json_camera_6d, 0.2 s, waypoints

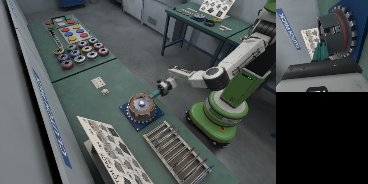R 89 33 975, -82 54 -21, 16 56 81, 3. Base. Camera 1721, 1 -66 -75
{"arm": {"position": [0.089, 0.033, 0.975], "rotation": [-0.556, -0.631, 0.540, 0.155, 0.560, 0.814], "gripper": 0.003}, "base": [0.000, 0.000, 0.000]}

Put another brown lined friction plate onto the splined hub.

{"arm": {"position": [0.093, 0.030, 0.976], "rotation": [-0.556, -0.631, 0.541, 0.152, 0.562, 0.813], "gripper": 0.018}, "base": [0.000, 0.000, -0.001]}
